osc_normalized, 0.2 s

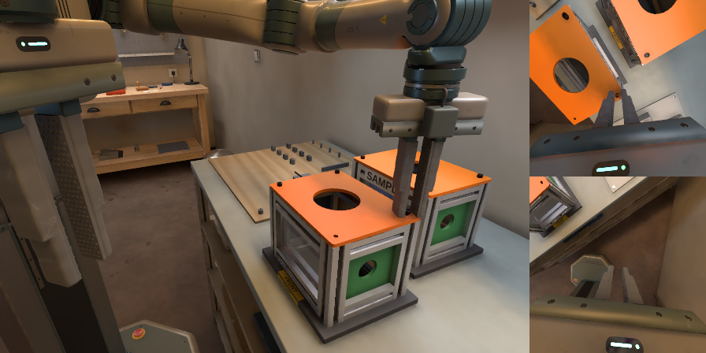R 466 -281 273, 0 0 -100, 0 -100 0, 20. L 744 33 184, 0 0 -100, 95 32 0, 17. Base. Camera 671 -416 422, -30 86 -41, 95 32 -3

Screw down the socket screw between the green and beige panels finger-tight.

[0.000, 0.000, 0.000, 0.000, 0.000, 0.000, 0.69, 0.000, 0.000, 0.000, 0.001, 0.000, -0.115, 1.00, 0.000, 0.000, 0.000]
